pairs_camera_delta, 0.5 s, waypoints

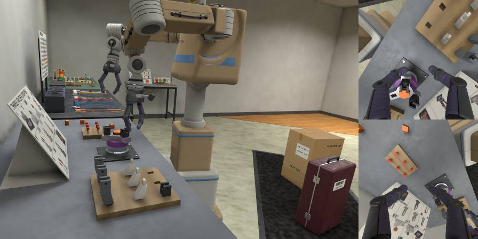R -359 -147 1215, -13 99 2, 96 13 -25, 47, tips 0 -32 146, 0 32 147. L -175 28 923, -7 98 18, -41 14 -90, 45, tips 0 31 146, 0 -30 146. Base. Camera 422, 8 -97 -24

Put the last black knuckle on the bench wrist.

R: position x=+0 y=+0 z=-2 grip=+1 thumb thumb_x=+0 thumb_y=+0 thumb_z=+0 index index_x=+0 index_y=+0 index_z=+0 | L: position x=+98 y=+91 z=-142 rotation rx=+2.8 ry=-34.0 rz=-6.5 grip=+1 thumb thumb_x=+0 thumb_y=+0 thumb_z=-1 index index_x=+0 index_y=-1 index_z=+0 | base forward=+0 left=+0 turn_left=+0.0
